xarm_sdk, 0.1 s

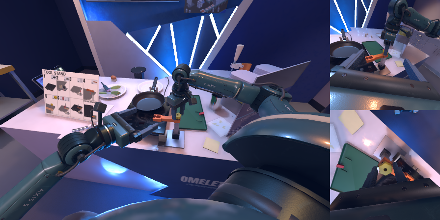R 427 -343 176, -1 0 -100, -14 99 0, 43. L 406 -160 269, 21 -96 -19, -98 -21 -1, 110. Base. Head -34 40. Camera 100 -47 573, 64 -43 -64, -56 -83 0
right.set_servo_cartesian([427.5, -343.3, 175.5, 179.9, -0.3, -171.8])
right.set_gripper_position(332)
left.set_servo_cartesian([406.0, -159.9, 269.3, -178.5, -78.9, -79.2])
left.set_gripper_position(850)
base.move(0.0, 0.0, 0.0)
head.move(-33.9, 39.9)

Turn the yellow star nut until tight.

right.set_servo_cartesian([427.5, -343.3, 174.5, 179.8, -0.3, -200.8])
right.set_gripper_position(241)
